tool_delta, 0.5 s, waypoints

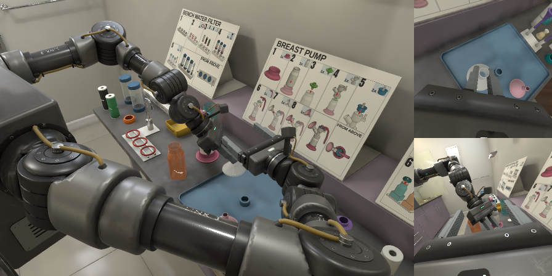R 64 458 636, -53 -5 84, 85 0 53, 91. L 46 592 709, 66 73 -18, -19 -7 -98, 19. Base. Camera 710, -3 59 81, 100 6 0

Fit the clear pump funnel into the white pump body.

R500500500 L549506431476518439490 B500500500
